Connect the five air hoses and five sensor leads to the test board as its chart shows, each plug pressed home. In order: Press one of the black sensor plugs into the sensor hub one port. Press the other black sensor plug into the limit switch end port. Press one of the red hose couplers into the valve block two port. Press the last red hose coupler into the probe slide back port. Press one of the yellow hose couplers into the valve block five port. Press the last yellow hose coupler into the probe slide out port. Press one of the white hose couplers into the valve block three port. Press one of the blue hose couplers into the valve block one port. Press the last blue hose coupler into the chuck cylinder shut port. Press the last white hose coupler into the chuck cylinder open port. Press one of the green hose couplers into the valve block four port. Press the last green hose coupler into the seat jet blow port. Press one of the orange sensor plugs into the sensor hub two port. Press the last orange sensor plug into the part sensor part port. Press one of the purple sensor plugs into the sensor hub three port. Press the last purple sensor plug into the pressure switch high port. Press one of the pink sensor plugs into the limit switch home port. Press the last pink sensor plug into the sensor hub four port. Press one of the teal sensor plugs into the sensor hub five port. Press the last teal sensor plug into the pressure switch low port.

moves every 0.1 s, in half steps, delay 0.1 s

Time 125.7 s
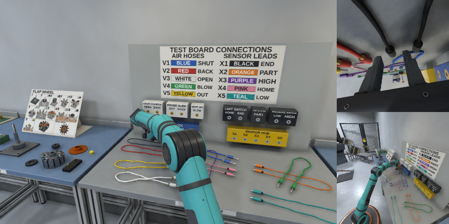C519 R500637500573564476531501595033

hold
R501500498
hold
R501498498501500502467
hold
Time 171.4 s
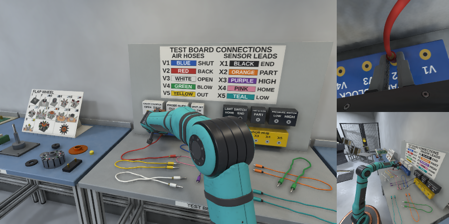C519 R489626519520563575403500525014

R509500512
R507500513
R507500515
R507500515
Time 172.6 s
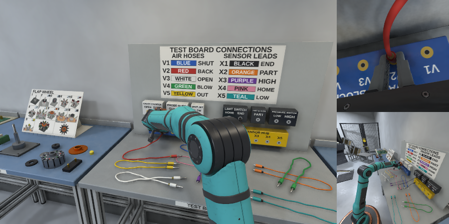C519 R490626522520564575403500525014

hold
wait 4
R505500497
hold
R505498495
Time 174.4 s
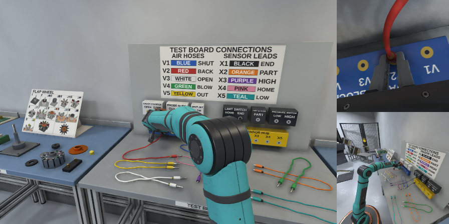C519 R490626522519563575403500524014

hold
R502498500
hold
hold
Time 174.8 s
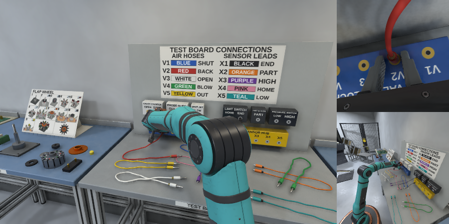C519 R490626523520563575403501525028

R501496496
R500492490
R496486482
R492476471
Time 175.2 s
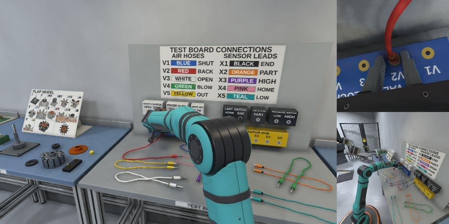C519 R490626522520563575403501525028

R490470461
R488464453
R488466453
R493474467
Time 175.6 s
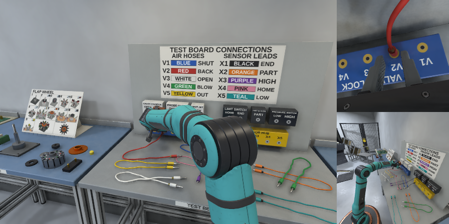C519 R488621515520563575403501525028

hold
hold
R503498497500502502500
R505496487500508502500
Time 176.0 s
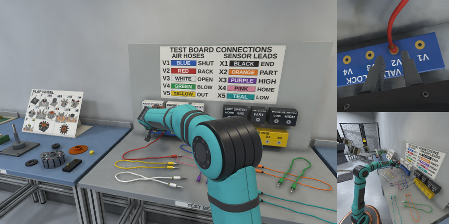C519 R487619513520563575403501526028

R509496476500516500500
R512494462500526500500
R515496455500534500500
R516500449500540500500
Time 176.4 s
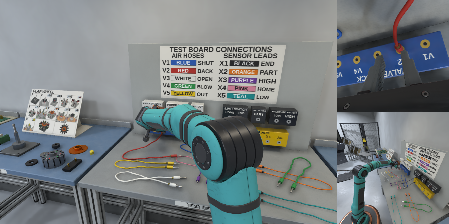C519 R489619508528563572407500536028

R519502448500542500504
R520504450498544501500
R520504451498544501500
R519508454497542499497
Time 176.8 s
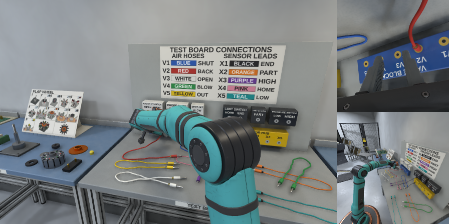C519 R492620498547564561421500561032

R518508453499542498500
R518508455499542498500
R518508457500544500500
R519510460500544500500
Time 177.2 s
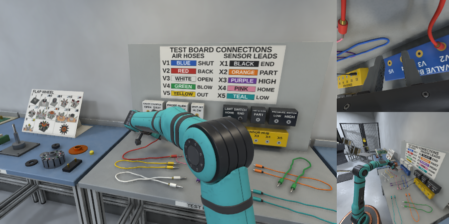C519 R495622492559564549436500577029

R518512460498542499500
R517514460498542499505
R517516459497542501500
R518520460500544500496
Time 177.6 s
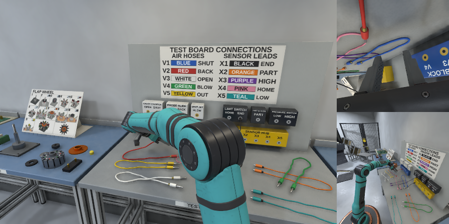C519 R497624485570564532458500591034

R520526463500544500497
R517528468500540500500
R516524471498536499500
R512518476498528500500
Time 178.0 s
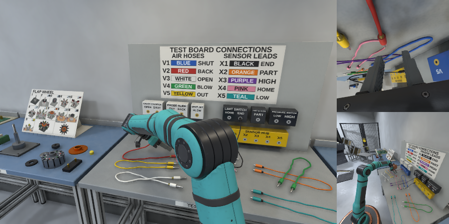C519 R500629479576564514482500598031

R509514484498522500500
R506506489
R503502494500506500500
hold
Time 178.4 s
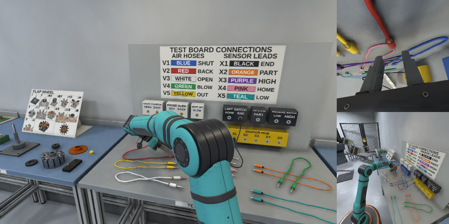C519 R502632476577564504494501600031

hold
hold
R506500499
R510506499500500502500
R514514499500498502500
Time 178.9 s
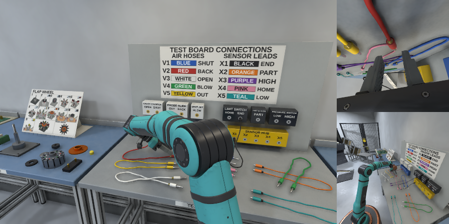C519 R502632476577564504495501600031

R516520498
R514522497
R512522497
R508518499
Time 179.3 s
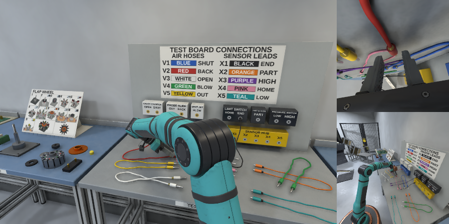C519 R504636476577564504494501600031

R506512499
R504506498
hold
hold
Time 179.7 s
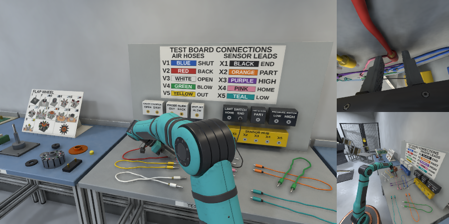C519 R505639476577564504494501600031

R500498498502500502470
hold
R502496498
R502496498500500500500
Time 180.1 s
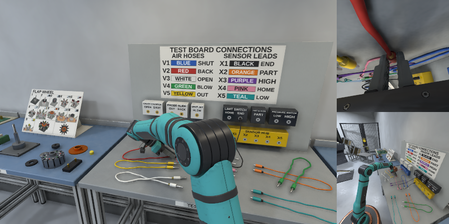C519 R505639476576565505494500600014

hold
hold
hold
hold
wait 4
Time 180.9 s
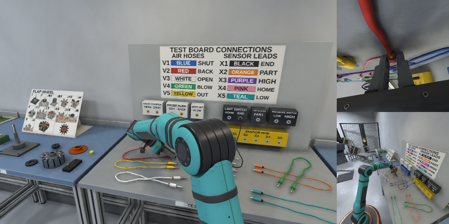C519 R505639476576565505494500600014

R502482498
R502464498
R502438500500500502500
R502420504500498502500
